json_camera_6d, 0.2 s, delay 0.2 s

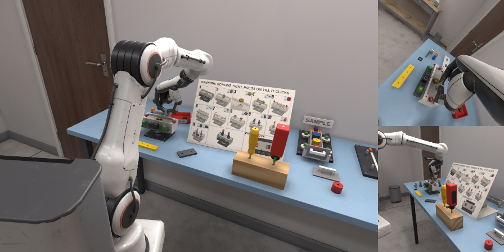R -105 -61 1091, -9 86 49, -87 -31 39, 0, tips 24 51 155, 26 79 157, 9 64 89, -15 61 79, -31 59 72. Base. Camera 1391, 2 -89 -46
{"arm": {"position": [-0.105, -0.061, 1.091], "rotation": [-0.492, 0.396, -0.776, -0.867, -0.310, 0.392], "gripper": 0.000, "thumb": [0.024, 0.051, 0.155], "index": [0.026, 0.079, 0.157], "middle": [0.009, 0.064, 0.089], "ring": [-0.015, 0.061, 0.079], "little": [-0.031, 0.059, 0.072]}, "base": [0.000, 0.000, 0.000]}

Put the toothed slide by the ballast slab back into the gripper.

{"arm": {"position": [-0.104, -0.051, 1.094], "rotation": [-0.504, 0.385, -0.773, -0.850, -0.378, 0.366], "gripper": 0.000, "thumb": [0.026, 0.063, 0.149], "index": [0.028, 0.068, 0.151], "middle": [0.009, 0.063, 0.089], "ring": [-0.014, 0.060, 0.079], "little": [-0.030, 0.059, 0.073]}, "base": [0.000, 0.000, 0.000]}
